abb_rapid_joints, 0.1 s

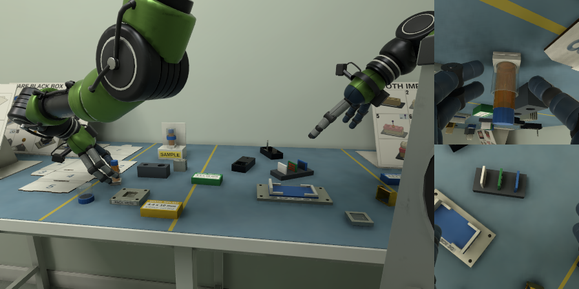R joints -22 -14 125 43 -91 67, 405 5 164, 50 30 -81, 63 -77 10, 126, tips 0 -75 146, 12 74 147, -12 74 147. L joints 66 20 62 52 -80 136, 386 577 34, 17 -55 -81, 95 30 0, 43, tips 0 30 145, 12 -30 146, -12 -30 146. Torso joints 756. Camera -231 228 279, 96 10 -25, 10 -100 0
T_ROB_R: MoveAbsJ [-21.6,-14.3,125.4,43.3,-91.0,66.5], vmax, fine, tool0;
T_ROB_R: g_MoveTo 126.1;
T_ROB_R: Set_thumb [0.0,-74.8,145.6];
T_ROB_R: Set_index [11.5,73.6,146.7];
T_ROB_R: Set_middle [-11.5,73.6,146.7];
T_ROB_L: MoveAbsJ [66.5,20.1,62.4,52.0,-80.3,136.0], vmax, fine, tool0;
T_ROB_L: g_MoveTo 42.9;
T_ROB_L: Set_thumb [0.0,30.3,145.0];
T_ROB_L: Set_index [11.5,-29.9,146.3];
T_ROB_L: Set_middle [-11.5,-29.6,146.3];
Set_torso [756.0];

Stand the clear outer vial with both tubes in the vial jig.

T_ROB_R: MoveAbsJ [-21.7,-14.2,125.4,43.2,-91.0,66.6], vmax, fine, tool0;
T_ROB_L: MoveAbsJ [63.4,14.6,74.4,45.6,-78.5,133.2], vmax, fine, tool0;
T_ROB_L: g_MoveTo 43.0;
T_ROB_L: Set_thumb [0.0,29.6,144.9];
T_ROB_L: Set_index [11.5,-29.8,146.4];
T_ROB_L: Set_middle [-11.5,-29.7,146.3];
